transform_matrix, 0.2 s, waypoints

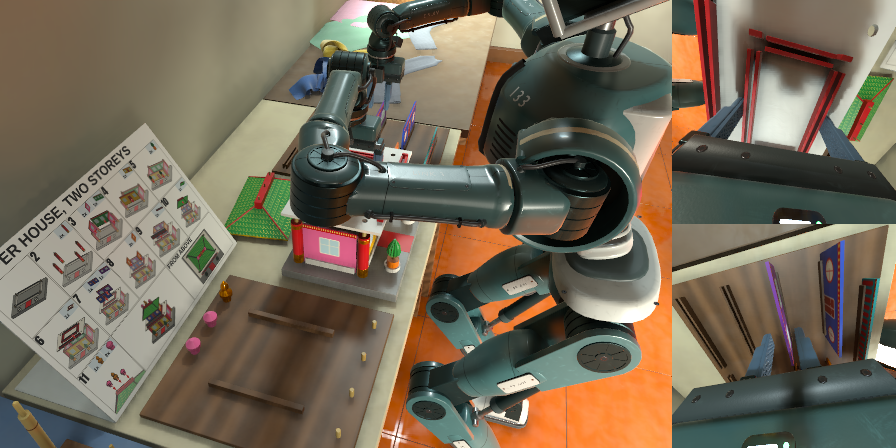R 430 -363 99, 0 0 -100, -100 0 0, 30. L 397 35 158, 0 0 -100, 100 -1 0, 102. Base. Camera 170 835 749, 23 -72 -65, -95 -30 0
right matrix: -0.003 -1.000 -0.001 0.430 -1.000 0.003 -0.002 -0.363 0.002 0.001 -1.000 0.099; gripper: 0.030
left matrix: 0.008 1.000 0.000 0.397 1.000 -0.008 0.000 0.035 0.000 0.000 -1.000 0.158; gripper: 0.102
base: 0.000 0.000 0.000

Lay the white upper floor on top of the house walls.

right matrix: -0.003 -1.000 -0.002 0.430 -1.000 0.003 -0.002 -0.363 0.002 0.002 -1.000 0.099
left matrix: 0.009 1.000 0.002 0.398 1.000 -0.009 -0.001 0.036 -0.001 0.002 -1.000 0.154; gripper: 0.092
